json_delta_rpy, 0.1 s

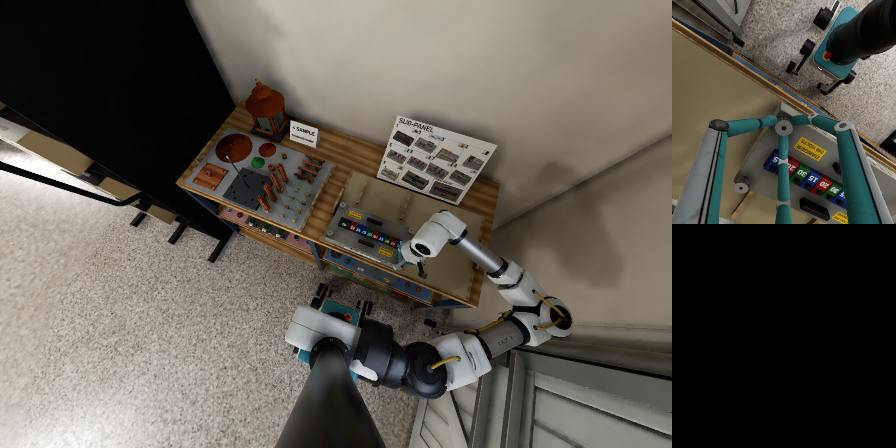R 366 -161 89, 0 1 -100, -1 100 1, 24, tips 0 -19 199, 16 9 200, -16 8 200. Base. Camera 89 12 989, 35 14 -93, 36 -93 -1

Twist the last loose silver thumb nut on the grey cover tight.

{"arm": {"position": {"x": -0.5, "y": 0.3, "z": 0.2}, "rotation": {"roll": 0.0, "pitch": 0.0, "yaw": 11.9}, "grip": 0.15, "thumb": {"thumb_x": 0.0, "thumb_y": -1.3, "thumb_z": 0.1}, "index": {"index_x": 1.1, "index_y": 0.7, "index_z": 0.3}, "middle": {"middle_x": -1.5, "middle_y": 0.7, "middle_z": 0.2}}}
